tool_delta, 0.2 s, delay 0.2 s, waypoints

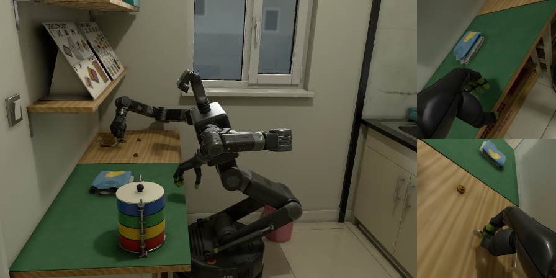R -476 652 1934, 0 100 1, -6 1 -100, 0, tips 16 40 124, 19 54 125, 7 52 126, -10 43 56, -22 41 51. L -61 635 1345, -1 100 1, 93 1 -37, 50, tips 15 -15 125, 21 -79 126, 4 -80 125, -13 -79 122, -27 -82 109. Base. Camera 700, 1 31 95, 100 -3 0

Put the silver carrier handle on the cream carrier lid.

R502500498500500500500t501532484i500485493m497482489r500500500l501500500 L500500500500500501501t500500500i500500500m500500500r500500500l500501500 B500502500
